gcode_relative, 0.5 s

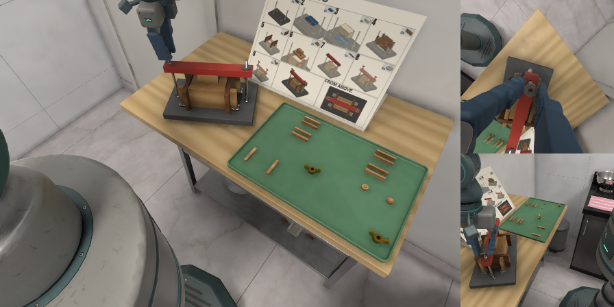R 586 172 983, 9 4 -100, 96 27 9, 24. Camera 47 -293 1412, 53 29 -80, 43 -90 -5

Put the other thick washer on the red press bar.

G91 G1 X-0.4 Y0.6 Z-4.4 A0.0 B0.0 C0.0 S22.2
